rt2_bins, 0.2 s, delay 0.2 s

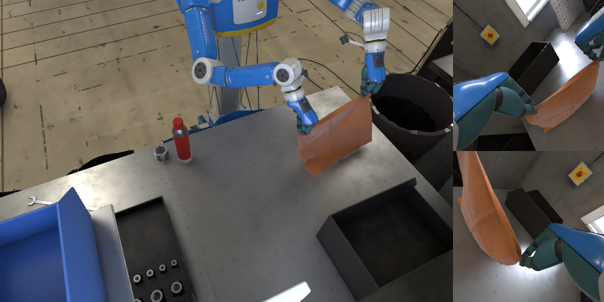R 697 -82 189, 0 0 -100, 98 19 0, 0, tips 14 37 125, 17 51 125, 7 46 63. L 702 135 283, 1 1 -100, -97 22 0, 0, tips 14 -40 125, 17 -52 126, 7 -45 63. Base. Camera 1188 -585 999, -53 24 -82, 41 91 -1

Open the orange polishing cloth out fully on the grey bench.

0 105 120 118 128 128 128 255 128 128 128 128 128 128 128 128 128 105 122 111 128 128 128 255 128 128 128 128 128 128 128 128 128 128 128 128
